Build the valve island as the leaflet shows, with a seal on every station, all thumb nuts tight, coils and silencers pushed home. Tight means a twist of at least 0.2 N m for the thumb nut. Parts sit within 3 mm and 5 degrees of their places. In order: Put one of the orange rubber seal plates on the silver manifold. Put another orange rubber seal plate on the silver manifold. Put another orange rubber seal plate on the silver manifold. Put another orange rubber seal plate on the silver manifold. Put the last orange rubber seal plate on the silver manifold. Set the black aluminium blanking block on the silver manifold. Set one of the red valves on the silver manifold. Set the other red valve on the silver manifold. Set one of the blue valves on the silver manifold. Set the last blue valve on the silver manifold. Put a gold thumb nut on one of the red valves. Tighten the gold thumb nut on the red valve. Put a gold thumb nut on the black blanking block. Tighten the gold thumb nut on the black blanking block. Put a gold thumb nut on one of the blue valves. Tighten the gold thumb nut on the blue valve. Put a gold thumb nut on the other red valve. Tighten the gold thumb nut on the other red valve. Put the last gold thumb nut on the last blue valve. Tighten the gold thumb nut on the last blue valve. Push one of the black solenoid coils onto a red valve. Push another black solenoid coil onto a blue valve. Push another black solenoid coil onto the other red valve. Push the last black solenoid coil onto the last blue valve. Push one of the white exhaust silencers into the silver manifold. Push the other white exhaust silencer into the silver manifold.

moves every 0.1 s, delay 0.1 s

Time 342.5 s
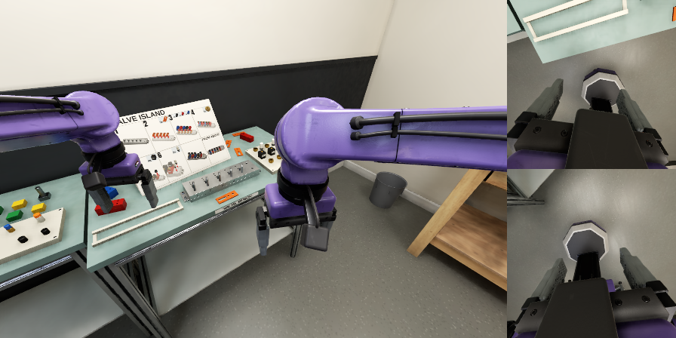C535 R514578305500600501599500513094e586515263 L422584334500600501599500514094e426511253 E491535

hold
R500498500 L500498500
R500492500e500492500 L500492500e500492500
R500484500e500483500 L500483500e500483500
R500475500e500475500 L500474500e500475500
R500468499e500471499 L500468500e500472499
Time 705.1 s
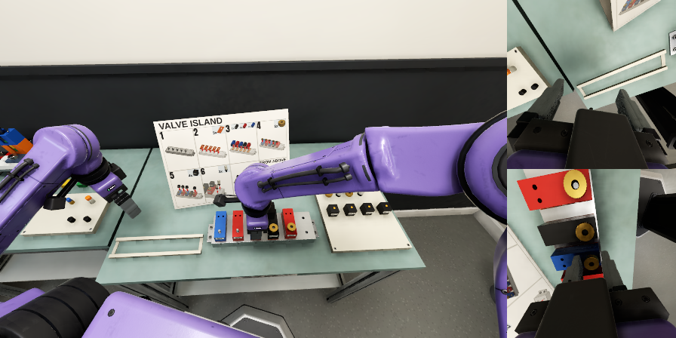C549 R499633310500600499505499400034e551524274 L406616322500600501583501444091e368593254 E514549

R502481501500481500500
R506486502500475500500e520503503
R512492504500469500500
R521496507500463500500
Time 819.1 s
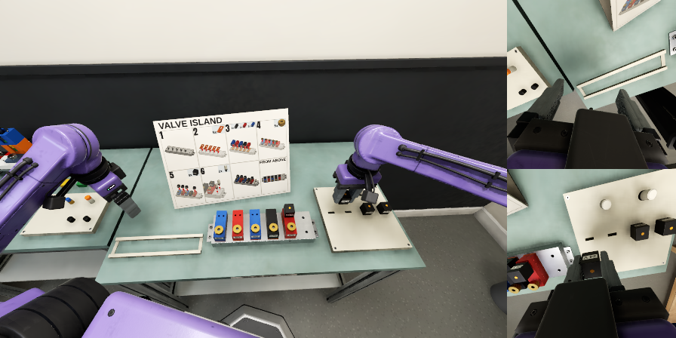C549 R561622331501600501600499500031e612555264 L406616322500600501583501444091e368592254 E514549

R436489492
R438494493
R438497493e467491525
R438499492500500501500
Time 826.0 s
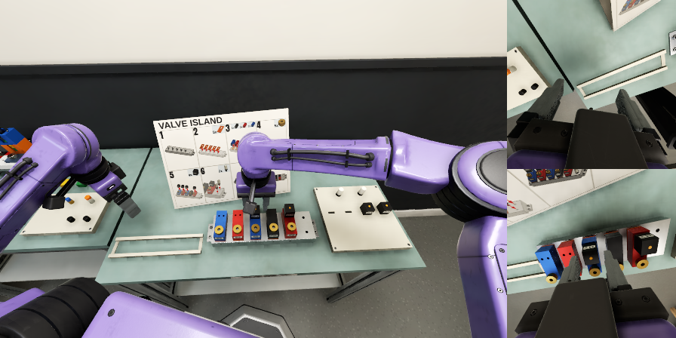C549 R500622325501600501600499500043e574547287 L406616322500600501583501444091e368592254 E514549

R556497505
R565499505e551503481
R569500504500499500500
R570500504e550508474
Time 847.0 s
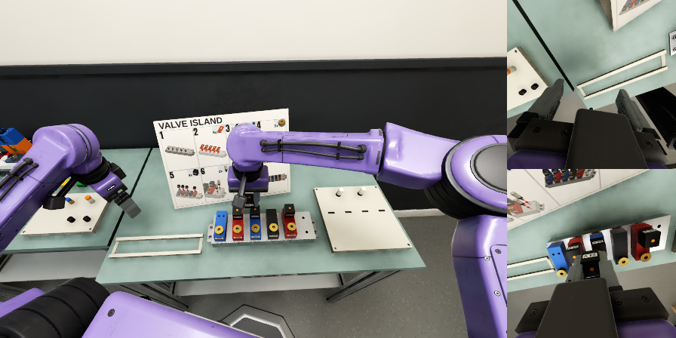C549 R490618325502600500600499498027e563545288 L406616322500600501583501444091e368592254 E514549

R458502496
R462507497
R467513497
R473519497
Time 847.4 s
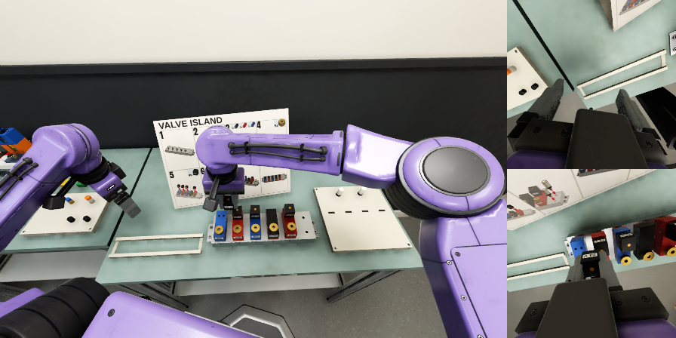C549 R479619324501600500600499499027e554547288 L406616322500600501583501444091e368592254 E514549

R481520498
R490519499e491513503
R496516499
R499513499
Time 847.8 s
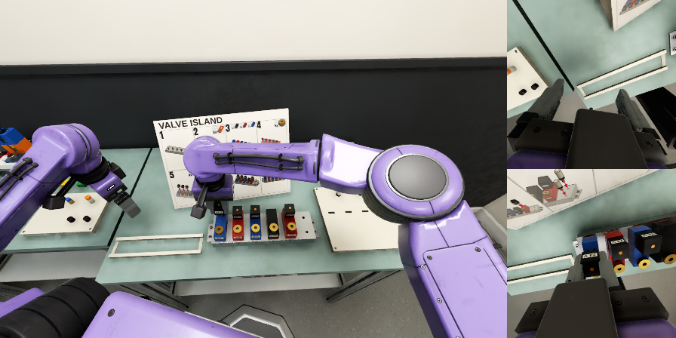C549 R473626323501600500600499498027e546552289 L406616322500600501583501444091e368592254 E514549

R500510499
hold
R500503499
hold
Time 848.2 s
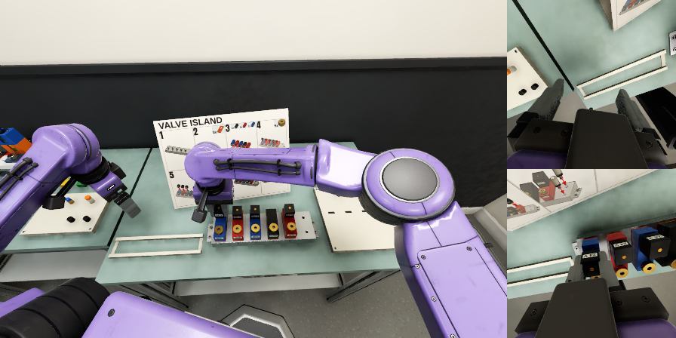C549 R472628323501600501600499499027e546553290 L406616322500600501583501444091e368592254 E514549

hold
R501500500
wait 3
R501501501
R501502501
R501503501
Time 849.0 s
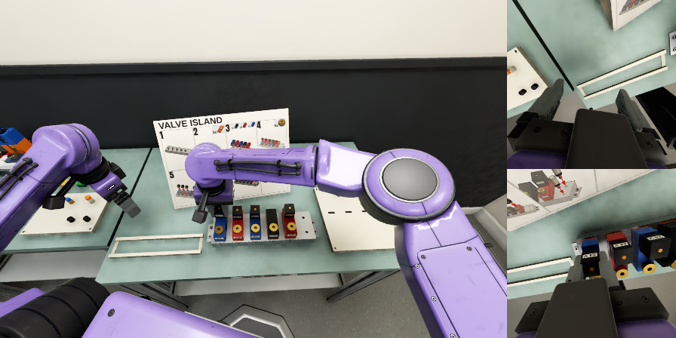C549 R472629323501600501600499499027e546553290 L406616322500600501583501444091e368592254 E514549

R500503500
R500503500
R500503500
R501503501
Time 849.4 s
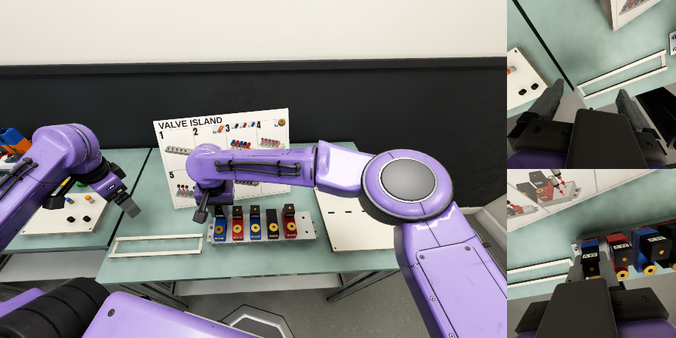C549 R473629323501600500600499499027e546553290 L406616322500600501583501444091e368592255 E514549

R501503501
hold
hold
R501504501
R501506501
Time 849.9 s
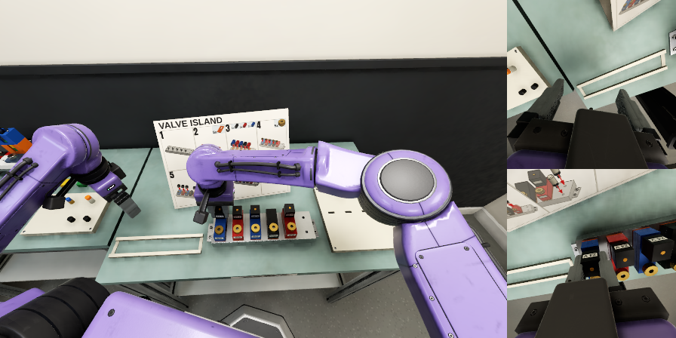C549 R473630323501600500600499498027e546554290 L406616322500600501583501444091e368592255 E514549

R501508501
R501509501
R501510501
R501511501
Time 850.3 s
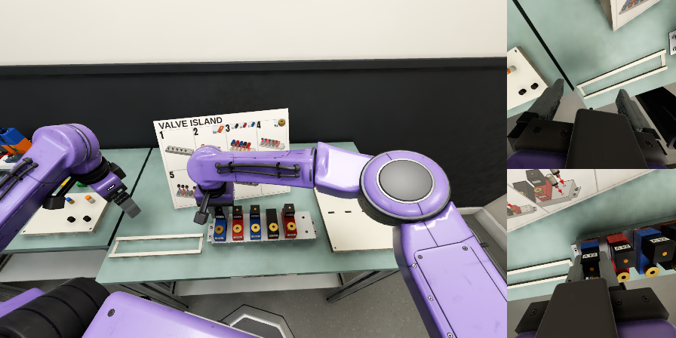C549 R473631324501600501600499498027e546554290 L406616323500600501583501444091e368592255 E514549

R501511501
R501509500
R502510500
hold
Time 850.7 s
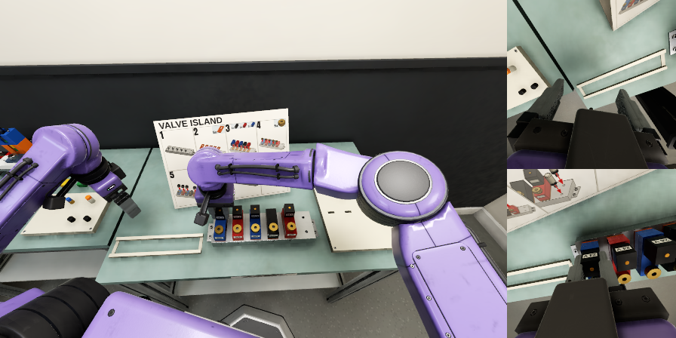C549 R472632324501600501600499498027e546554291 L406616323500600501583501444091e368592255 E514549

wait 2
R501508501
R501505501
R501502501
R500500501
R500499501
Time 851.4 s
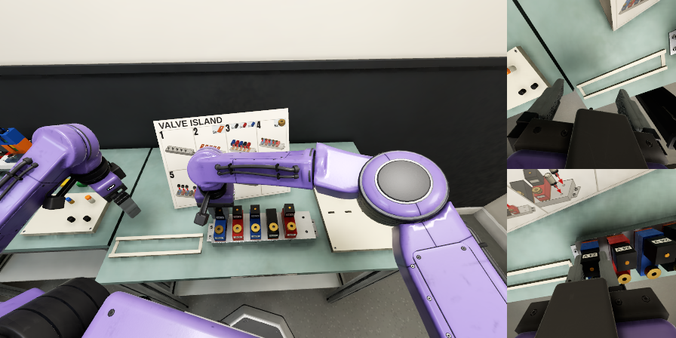C549 R473632323501600501600499498027e546554290 L406616322500600501583501444091e368592255 E514549

R501498501e502502501
hold
hold
hold
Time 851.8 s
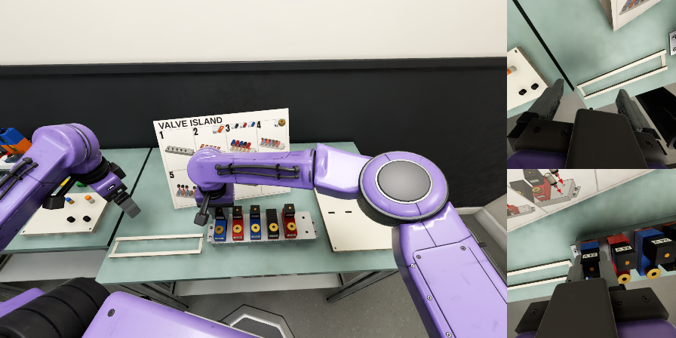C549 R473632323501600500600499498027e546555290 L406616322500600501583501444091e368592254 E514549

hold
R501498501500500500515
R501498501500500500512
R500499500
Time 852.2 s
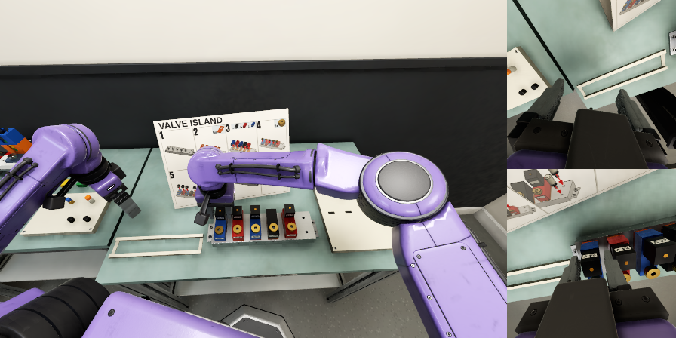C549 R473632323501600500600499498039e546555290 L406616322500600501583501444091e368592254 E514549

hold
hold
hold
hold
R500495500
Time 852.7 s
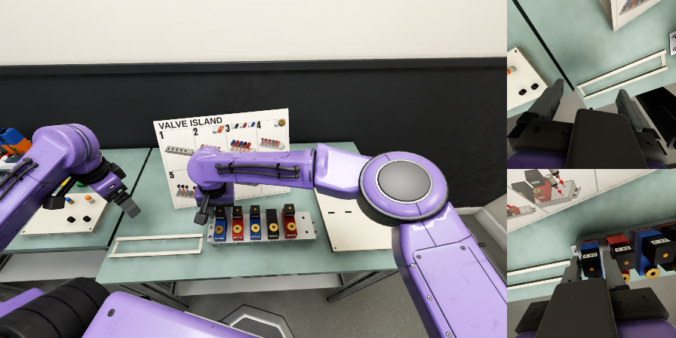C549 R473632323501600500600499498039e546555290 L406616322500600501583501444091e368592254 E514549

R500489500
R500481500
R500476499
R501477499
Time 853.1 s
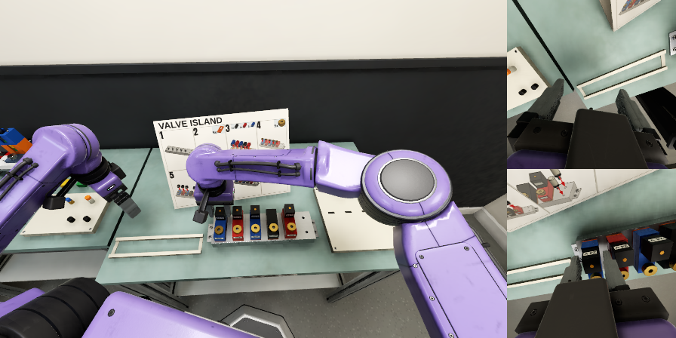C549 R473629323501600500600499498039e546553290 L406616322500600501583501444091e368592254 E514549

R502482499
R509490500500499500500e510496500
R516495501
R527497502
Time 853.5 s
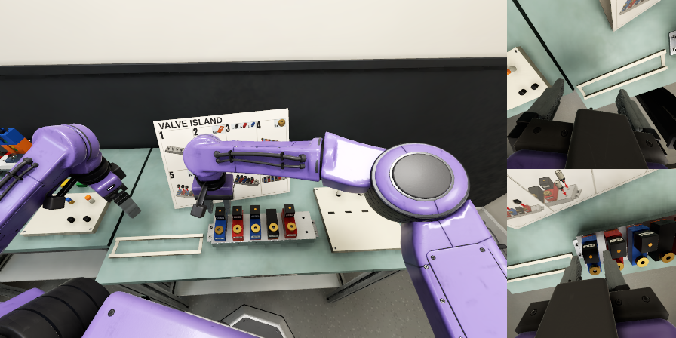C549 R473622323501600501600499499039e547549289 L406616322500600501583501444091e368592254 E514549

R537497503500499500503
R547497503e544494499
R555498504500499500495
R563500504
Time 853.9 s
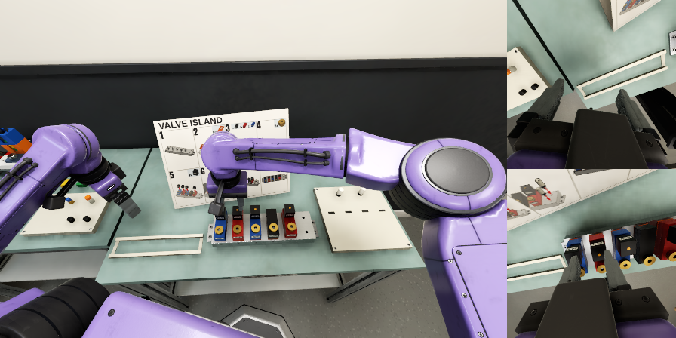C549 R486622324501600501600499500040e562547289 L406616322500600501583501444091e368592254 E514549

R568501504e558499489
R572501504
R574500505e559503481
R574500505499499499500
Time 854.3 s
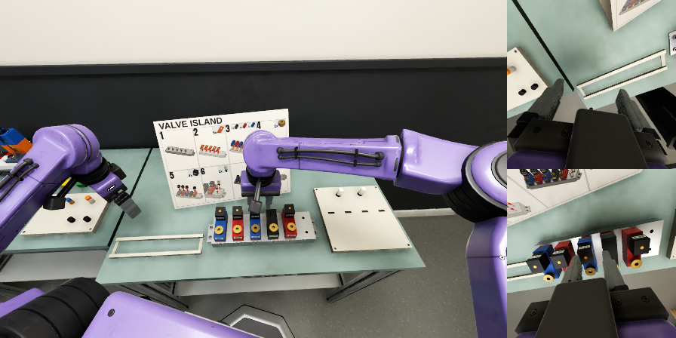C549 R504622325500600501600500500037e576547286 L406616322500600501583501444091e368592254 E514549

R572500505e553505476
R569500506
R565500508500499499500
R561500510e536509477
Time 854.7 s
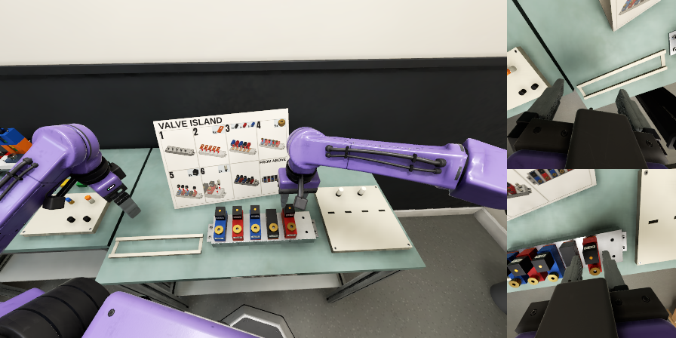C549 R527621327500600501600500501037e593548278 L406616322500600501583501444091e368592254 E514549

R557500512
R556501517
R556502523
R554505527e514513492
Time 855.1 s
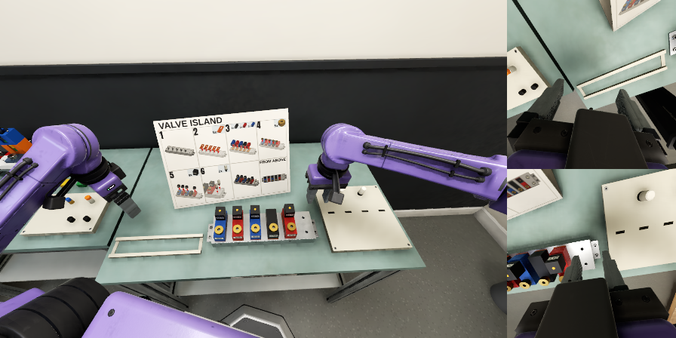C549 R549621332500600501600500502037e605551270 L406616322500600501583501444091e368592254 E514549

R551506529
R544508528
R538509528
R531515526
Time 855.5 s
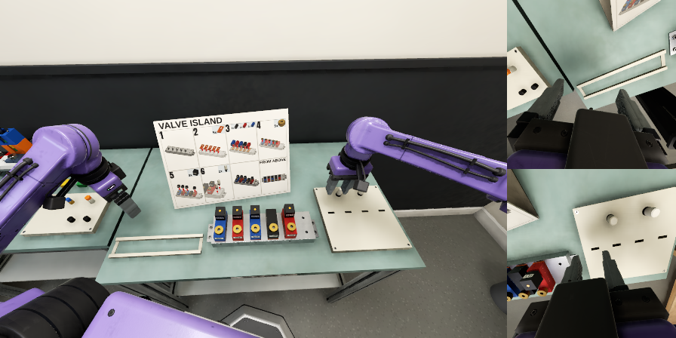C549 R564623341500600501600500502037e608555269 L406616322500600501583501444091e368592254 E514549

R526521525e496518510
R519526521
R513528516
R506527510
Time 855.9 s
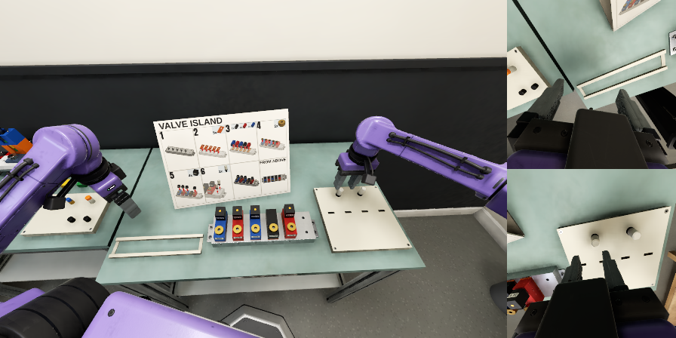C549 R573630348501600500600499502037e606561273 L406616322500600501583501444091e368592254 E514549

R502524505
R500520502
R499518500
R500515500
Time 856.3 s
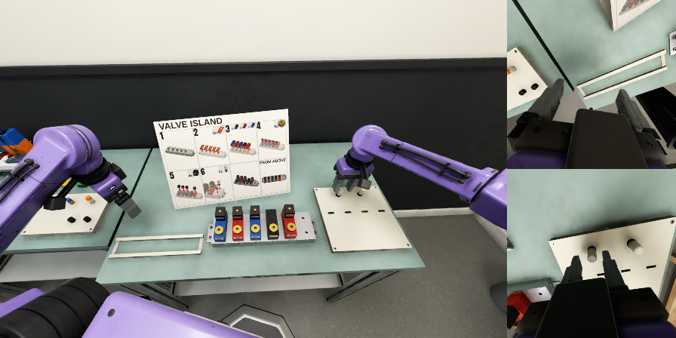C549 R574638350501600501600499502037e605564274 L406616322500600501583501444091e368592254 E514549

R500512500
R501509500
R500506500
hold
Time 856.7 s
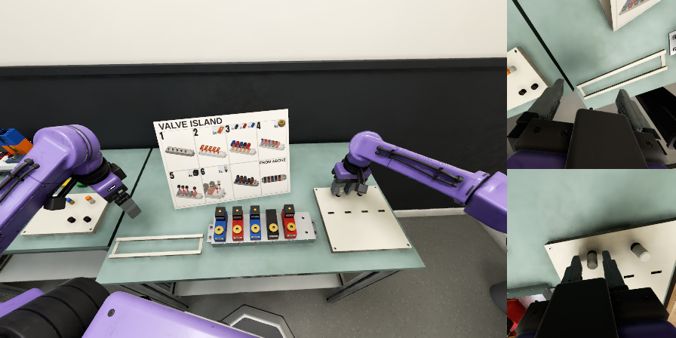C549 R574642350501600501600499502037e605566274 L406616322500600501583501444091e368592254 E514549

hold
hold
R500500499500500500463
hold
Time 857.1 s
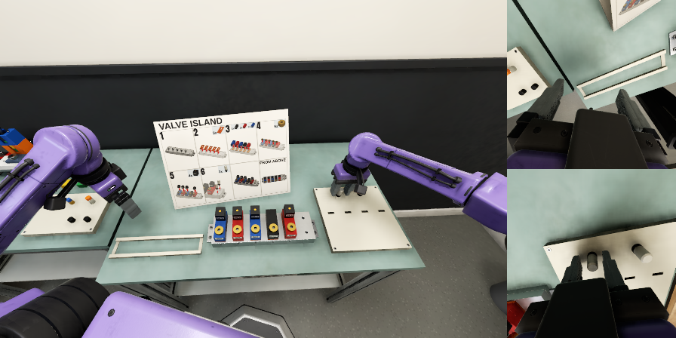C549 R574643350501600501600499502026e605566275 L406616322500600501583501444091e368592254 E514549

hold
hold
R500500500
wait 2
R500499500
R500498500
R500494501e501501499
